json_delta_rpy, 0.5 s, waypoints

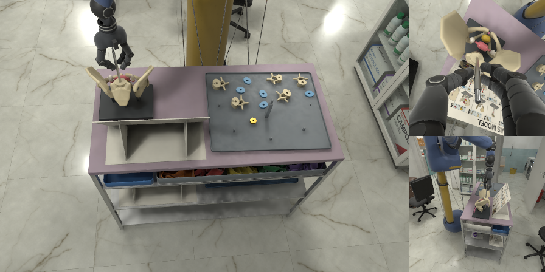R 185 -828 1181, 0 0 -100, 19 98 0, 11, tips 0 -17 176, 15 16 178, -15 17 178. Base. Camera 1013 -1221 2159, -34 38 -86, 67 74 6

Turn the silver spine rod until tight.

{"arm": {"position": {"x": -0.2, "y": 7.2, "z": 0.1}, "rotation": {"roll": 0.0, "pitch": -0.4, "yaw": 57.1}, "thumb": {"thumb_x": 0.0, "thumb_y": 0.2, "thumb_z": 0.0}, "index": {"index_x": 0.0, "index_y": 0.5, "index_z": 0.0}, "middle": {"middle_x": 0.0, "middle_y": -0.8, "middle_z": 0.0}}}
